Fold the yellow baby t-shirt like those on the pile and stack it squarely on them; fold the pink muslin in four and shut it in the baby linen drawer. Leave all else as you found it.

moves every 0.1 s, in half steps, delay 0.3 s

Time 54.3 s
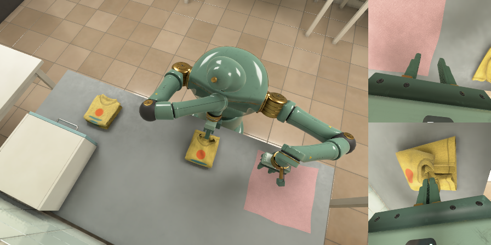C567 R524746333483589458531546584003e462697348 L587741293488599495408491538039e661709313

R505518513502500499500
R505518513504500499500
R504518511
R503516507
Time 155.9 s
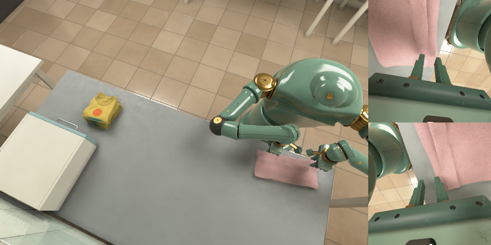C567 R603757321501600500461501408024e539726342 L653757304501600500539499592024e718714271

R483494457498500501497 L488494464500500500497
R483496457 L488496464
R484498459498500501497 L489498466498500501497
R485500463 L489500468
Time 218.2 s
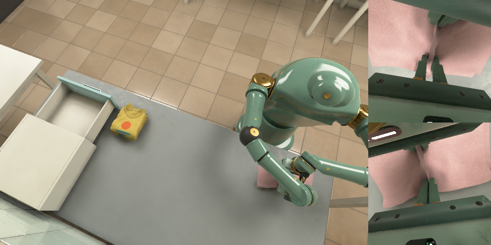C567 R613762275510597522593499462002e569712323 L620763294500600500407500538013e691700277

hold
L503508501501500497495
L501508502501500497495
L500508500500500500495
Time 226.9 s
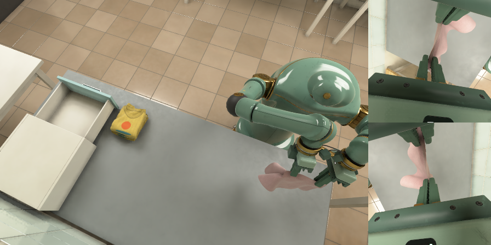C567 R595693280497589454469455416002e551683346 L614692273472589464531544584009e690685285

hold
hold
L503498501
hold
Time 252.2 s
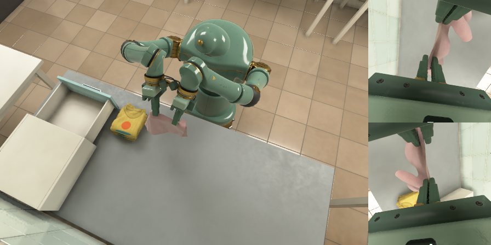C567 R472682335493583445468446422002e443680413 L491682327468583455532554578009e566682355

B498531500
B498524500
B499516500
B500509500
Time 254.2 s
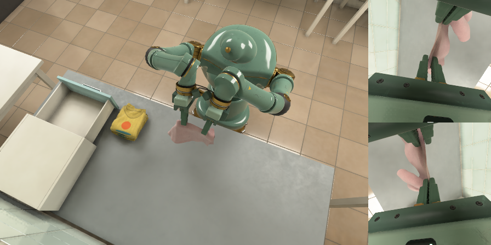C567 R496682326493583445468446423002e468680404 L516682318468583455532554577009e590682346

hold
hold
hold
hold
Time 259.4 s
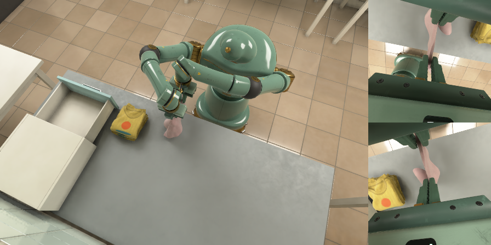C567 R486717351505599513592500460002e460683409 L495717371495599488408500540009e566685366

R534540489503500507500 L533540487503500507500
R543540483504500509500 L543542485504500509500
R550542480504500511500 L551542482506500510500
R553542481505500513500 L555542480506500510500
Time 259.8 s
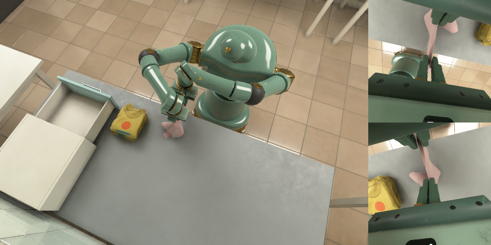C567 R489725351504599515593502462002e459687406 L497725370493599489407498538009e570687359

R553540481505500513500 L555542480504500511500e558546436
R553538481504500511500 L551540482504500511500e559550442
R551536482503500512500 L548536481506500510500
R545534484503500512500 L547532483506500510500
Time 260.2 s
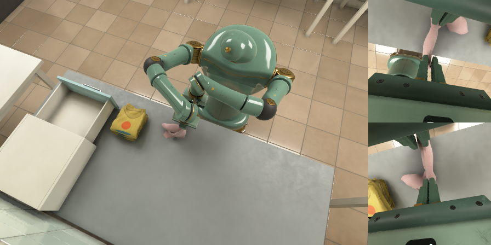C567 R499734346495598518592511462002e466690398 L507734366485599493408489538009e583693344

R542530486504500511500 L543530485504500509500
R540528486504500509500 L540530486504500509500
R538526487504498509500 L538528487504500509500
R535524486504498511500 L536526488506500510500
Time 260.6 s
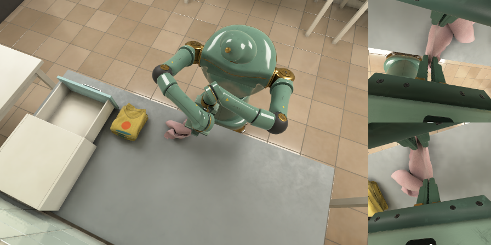C567 R509742342487597521590521463002e476693389 L517742362476597496410479537009e595703333

R535524486504500511500 L536524488506500509500
R536524488504500511500 L535522486504500509500
R534522489502500510500 L533520487504500509500
R532518489502500510500 L532520489504500509500
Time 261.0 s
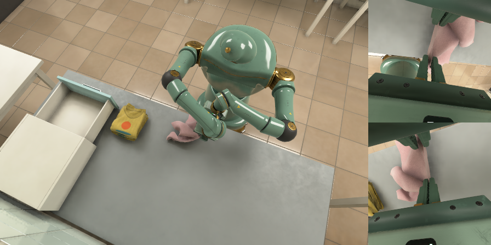C567 R517748339479595525589529464002e486695383 L525748359468595499411471536009e607711327

R530518490504500509500 L530520490504500509500e550544495
R530516490504500509500 L530518490504500509500e549544498
R528516489504500509500 L529516491504500509500
R526514490504500509500 L527514492503500507500
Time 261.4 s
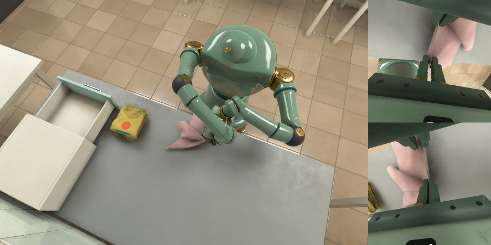C567 R525753336472592527586537465002e498698379 L533753356462592502414463535009e619719325

R524512490501500508500 L524512490503500507500
R523512493501498508500 L523510493503500507500
R519510494503498507500e541524495 L521510494502500506500
R517504493504496509500e531542492 L519510494502500506500
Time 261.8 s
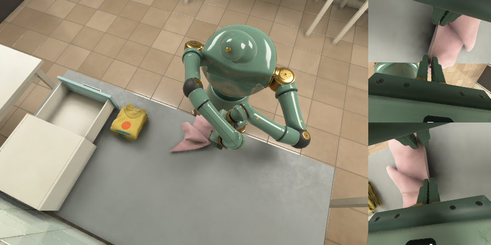C567 R531756333466589531583544466002e510701377 L539756353455589505417457534009e629727325

R515506494502498506500e519554488 L515508494502500506500
R512506497501502502500e509538494 L510504498
R504502500
hold
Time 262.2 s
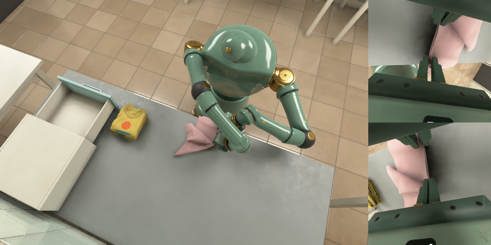C567 R535758332460586532581550468002e519710375 L544759351450587507419451533009e638733327

L500500500
hold
R500498504 L501498504
R500498506 L502498506
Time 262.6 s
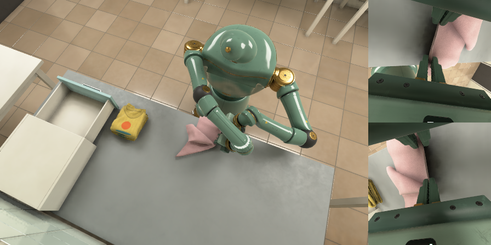C567 R536759331460586532580550467002e520712374 L544759351450586507420450533009e639734327

R503498507 L503498507
R504498509 L504500509
R504498509 L504498509
R504498509e496490501 L502498510
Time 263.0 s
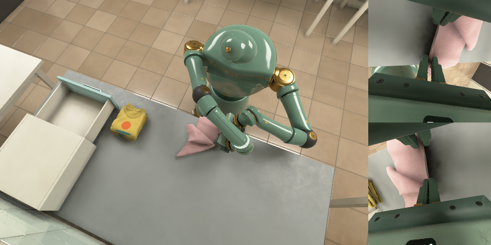C567 R536759332460586532580550467002e519711374 L545759351450586507420450533009e639734327

R503500507e498492501 L503498507
R503498507e496492501 L503500507
hold
hold
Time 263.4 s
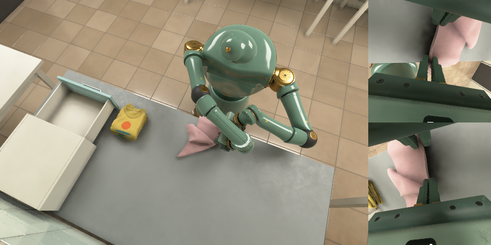C567 R537759333460586532580550468002e518710374 L545759353450586507420450533009e639733327

hold
hold
R501500502500500500514 L500498500500500500514
R501500502500500500512 L501498502500500500509
L501498502
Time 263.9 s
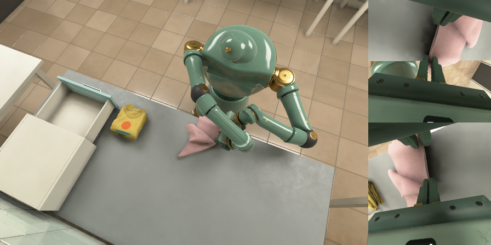C567 R537759334460586532580550468002e517709374 L546759354450586507420450533009e639733327

hold
R500498500500500500512 L500498500500500500510
hold
hold
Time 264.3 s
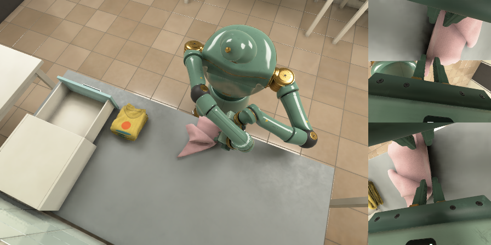C567 R538759334460586532580550468014e517710374 L546759354450586507420450533018e639733327

hold
hold
hold
hold
hold
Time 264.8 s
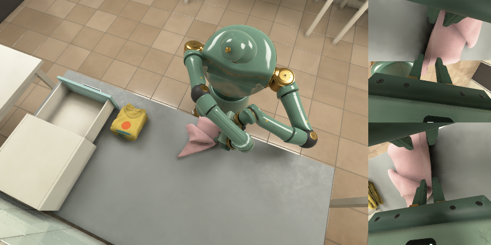C567 R537759334460586533580550468014e517710374 L546759354450586507420450533028e639733327

R501496502 L501496502
R503490501497500497500 L503490501499500498500
R504484500495500493504 L504484500499500496500
R504480500496498491500 L504480500499502496500
R504478499496498491500e485482506 L506480500499502496500
R504476499496500489500e484480504 L507478497496502495500
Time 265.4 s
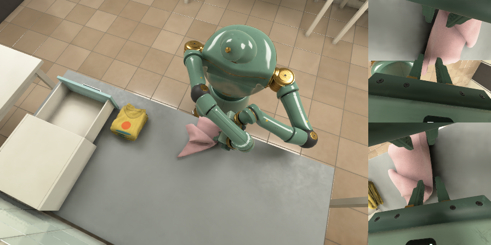C567 R538758334461586532581549467026e517709375 L546758354450586507419451533028e639732327

R503476501495500487500e479482502 L507476497495502493505
R501476502495498487500e474484504 L506476500497502493500
R503476501493500488500 L508476499495502493500
R503478501491502488500 L507478497493504494500
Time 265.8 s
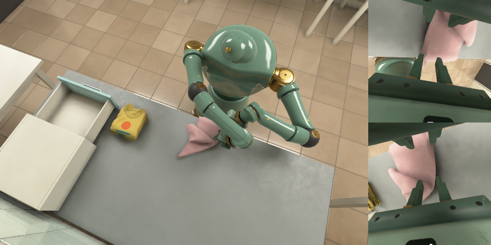C567 R539754334467590529584542467030e513706375 L547754353453588506418454535028e639728327

R497480499487508490505 L507480495489510494500
R492480497485514495500 L507480495484516493500
R487480494484520498503 L509480494480520493500
R484480491482522498500e467488509 L509480490478522494500
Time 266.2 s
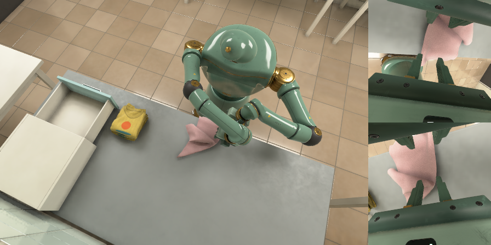C567 R539749334475594524588532465030e507703376 L549749352457590504417459538033e638722327

R478482489480522499500 L508482488478524494505
R476480488480522499500 L507480484478524494500
R471482486480522497503 L505482485478524494500
R466484485478524498500 L504484483477524492500e488494498
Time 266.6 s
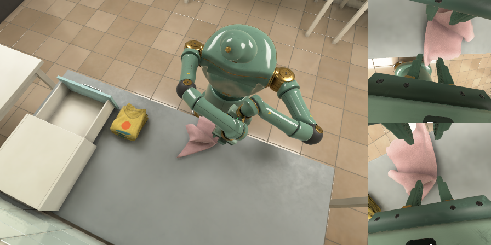C567 R536745332481597514582524448033e498701378 L551745350462593496422471556034e636716327

R464484486478524498500 L503484481476524493500e487496499
R467486487478524500500 L501486480476524493500e491492499
R468488489478524500504 L501488480476524493505
R469490493478524498500 L499492481476524493500
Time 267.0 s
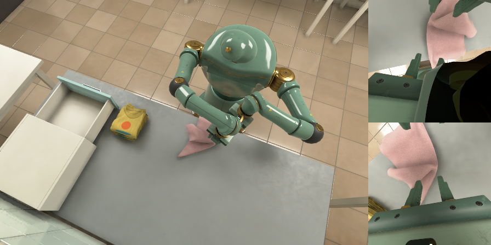C567 R530742329483599503573515434036e491702379 L552742347465593488432484571038e635714327

R471494498478524498500 L494494481476526493500
R475496503477524496500 L493496481475524491500
R481498506476524494500e459512516 L493498481476522488500
R481498506476524494500e459506521 L493498481475522486500
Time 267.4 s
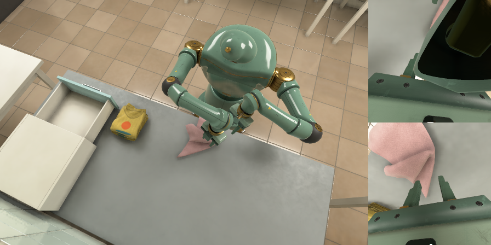C567 R523740326483598490560502420040e483704381 L552740343467592477445501584043e633713327

R481498507478522494503e462508519 L493500481474522484500
R481500507477522492500e462514519 L490500480474522484500
R481500507477522492503e464516518 L487498479477522485504
R481500507478520494500e469508519 L489500478477520485500
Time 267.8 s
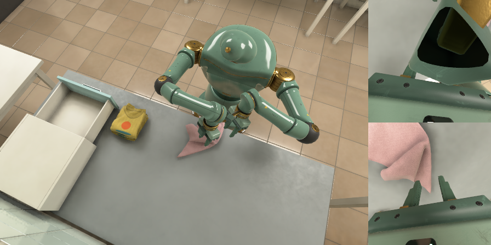C567 R518739327484595475545485412040e474706385 L550739338470589467462521590043e629713326

R483500507478520494500e471506520 L489500477478520487500
R485500506480520493500e475506519 L487500477478520487500
R485500506480520493500e477502518 L487500477478518487500
R485502506481520495500e476496520 L487502477478518487500
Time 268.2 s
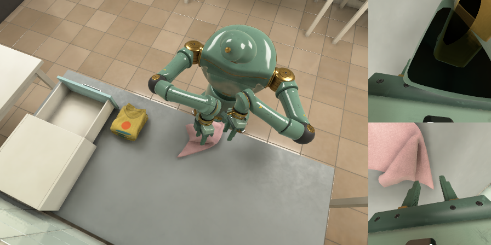C567 R514740328484591462529468410044e466709389 L548740334474586455480540589047e624713326

R485502506481518495503e480496519 L487502477480518488500
R488500507483518494500e480490521 L486502480480518488500
R488502507483518494500e484486519 L484502481481516490504
R488502507483516496500e489488515 L486502480483514490500
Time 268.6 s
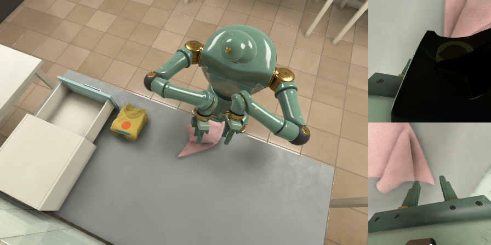C567 R511740329481585451514453413044e461709393 L545740328475580446497555583047e621716325

R488504507485514495500e488496513 L486502482484514491500
R489502504487514494500e490494513 L487502484484514491500e496512500
R491502504488512496505e494492511 L488502485486512493500e497508499
R493502505488510498500e495492509 L490502487489510494500e496510500
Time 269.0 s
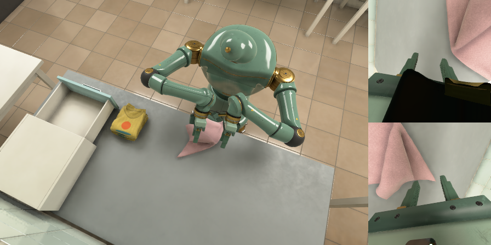C567 R508741330478578442501441419047e458707397 L541741324474574438512566575051e618721325

R493502505490510497497e493492509 L490504487489510494500
R493502505492508497500e497492508 L489502489490508496503
R495500504493506498500e498494505 L493500494492506497500
L497500497497502497497
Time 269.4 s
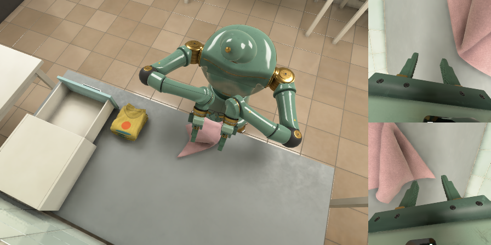C567 R506742331475573437492433426052e456706399 L539742320473570434522572566051e616724325

L500498500
hold
hold
hold
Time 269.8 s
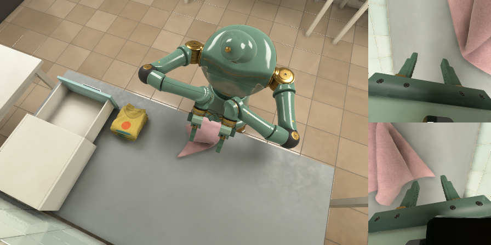C567 R505742332473570434488430430049e455704400 L537742318472567431527574561050e615726325

hold
B497500500
B487499500
B474497500
B462494501
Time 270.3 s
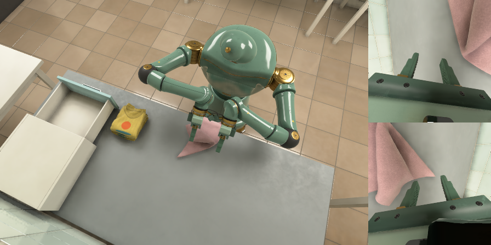C567 R505742332473571435488430430049e455704400 L537742318472567431527574561049e615726325

B451492503
B443492502
B439492500
B438492500
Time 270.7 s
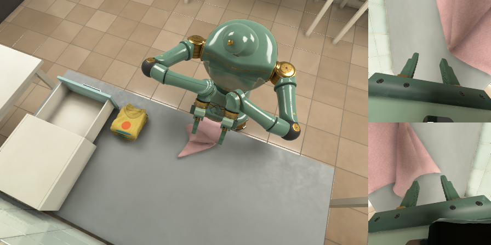C567 R508742344473571435488430429049e458704410 L541742330472567431527574561049e618726334

B440493500
B447494500
B456495500
B468496500
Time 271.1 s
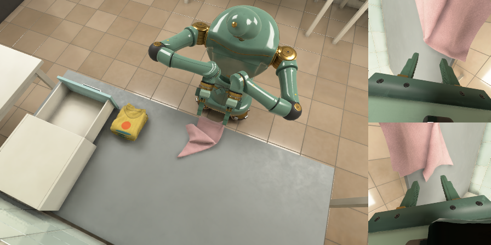C567 R516742369473571434488430430049e465704434 L548742356472567431527574561049e625726359

B481497500
hold
hold
hold
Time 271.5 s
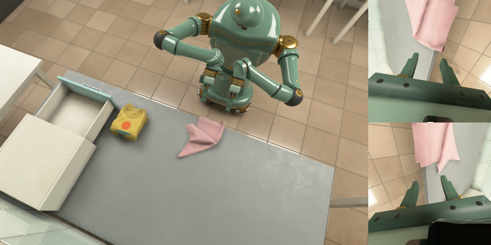C567 R520742385473570434488430430049e471704452 L553742372472567431527574561049e631726378

hold
R508500499497498499503 L510498498498500501505
R515504494497498499507 L519500493496502501504
R522506491495496498500 L526502490496504501500
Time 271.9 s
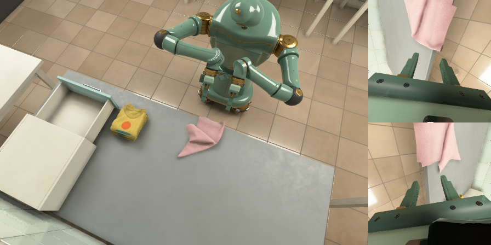C567 R520742386473571434488430429049e471705454 L553742372472567431527574561049e631726379

R526508490494496496504 L530502490494504502503
R529510486494494496500 L532504489494502502500
R533512485492494497506 L535506486494504502503
R536516482490494497500 L537508485493504505500
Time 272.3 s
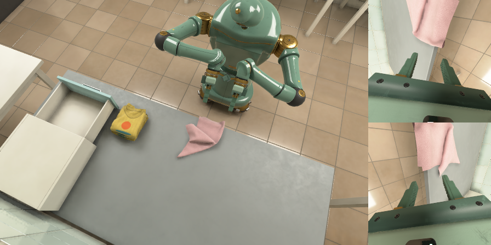C567 R524743384476569432489428431061e472706452 L557742371470565430527576559054e635728379

R537520479491492495506 L539510484491504506504
R536524477491492495500 L536512483491506504500
R537524474490492496505e518518480 L535516484493506503503e552544516
R538526472490492496500e523500482 L535518484493506503500
